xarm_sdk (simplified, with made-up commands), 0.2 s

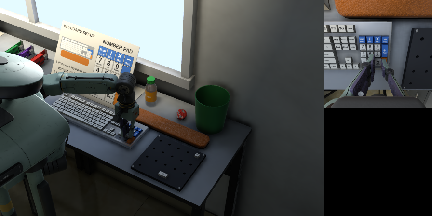R 627 31 848, 0 0 -100, 18 -98 0, 15. Base. Camera -333 -977 2169, 57 50 -65, 66 -75 1
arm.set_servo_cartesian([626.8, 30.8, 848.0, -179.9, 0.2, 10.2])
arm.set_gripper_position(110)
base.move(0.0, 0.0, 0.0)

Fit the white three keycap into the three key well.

arm.set_servo_cartesian([628.8, 30.9, 844.0, -179.9, 0.2, 10.2])
arm.set_gripper_position(82)
